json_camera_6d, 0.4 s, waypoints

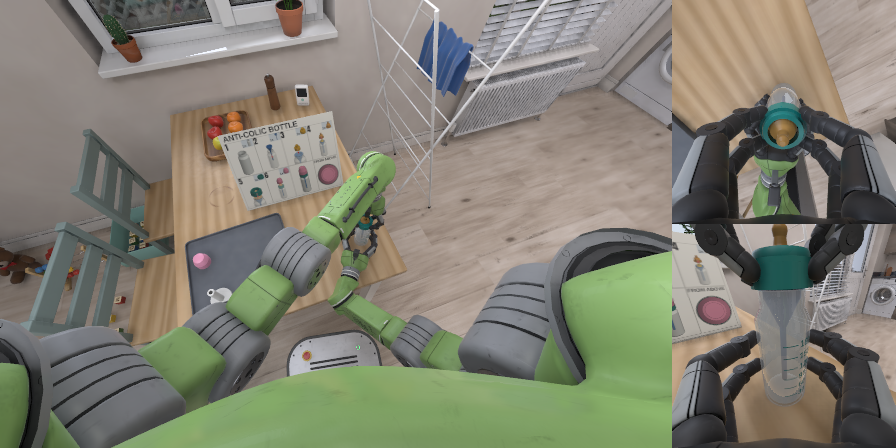R 96 35 894, 30 -80 52, 95 26 -15, 50, tips 18 -33 146, 18 32 146, -18 32 146, -18 -33 146. L 98 -9 821, 0 49 87, 98 16 -9, 32, tips 19 23 145, 18 -25 146, -18 -24 146, -18 23 145. Base. Camera 1610, 0 -49 -87
{"right": {"position": [0.096, 0.035, 0.894], "rotation": [0.019, -0.540, -0.842, 0.955, 0.260, -0.145], "gripper": 0.050, "thumb": [0.018, -0.033, 0.146], "index": [0.018, 0.032, 0.146], "middle": [-0.018, 0.032, 0.146], "ring": [-0.018, -0.033, 0.146]}, "left": {"position": [0.098, -0.009, 0.821], "rotation": [0.188, -0.855, 0.483, 0.982, 0.164, -0.092], "gripper": 0.032, "thumb": [0.019, 0.023, 0.145], "index": [0.018, -0.025, 0.146], "middle": [-0.018, -0.024, 0.146], "ring": [-0.018, 0.023, 0.145]}, "base": [0.000, 0.000, 0.000]}

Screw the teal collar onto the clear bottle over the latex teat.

{"right": {"position": [0.096, 0.035, 0.894], "rotation": [0.019, -0.540, -0.842, 0.955, 0.260, -0.145], "gripper": 0.035, "thumb": [0.018, -0.023, 0.144], "index": [0.018, 0.018, 0.143], "middle": [-0.018, 0.018, 0.143], "ring": [-0.018, -0.018, 0.143]}, "left": {"position": [0.097, -0.004, 0.831], "rotation": [0.190, -0.857, 0.480, 0.982, 0.165, -0.093], "gripper": 0.017, "thumb": [0.018, -0.006, 0.131], "index": [0.020, 0.018, 0.122], "middle": [-0.016, 0.018, 0.123], "ring": [-0.016, -0.018, 0.123]}, "base": [0.000, 0.000, 0.000]}
